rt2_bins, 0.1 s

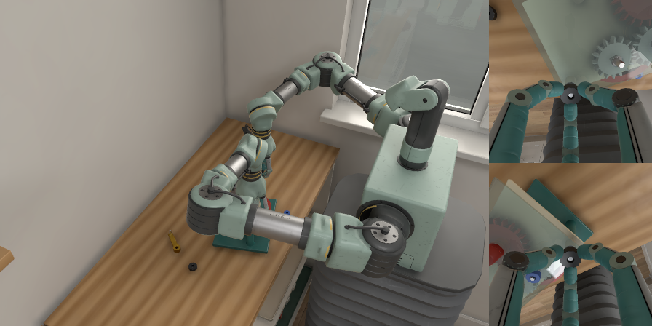R 474 -160 1039, 0 1 -100, -89 -46 0, 21, tips 0 -18 146, 16 9 146, -16 9 146. L 424 24 1039, 0 0 -100, 39 -92 0, 21, tips 0 19 146, 16 -9 146, -16 -9 146. Base. Camera 34 899 2039, 33 -69 -64, -90 -43 0

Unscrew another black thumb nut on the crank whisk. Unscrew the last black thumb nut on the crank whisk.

0 128 128 128 129 127 173 244 128 128 128 128 128 128 128 128 128 128 128 128 128 128 173 244 128 128 128 128 128 128 128 128 128 128 128 128
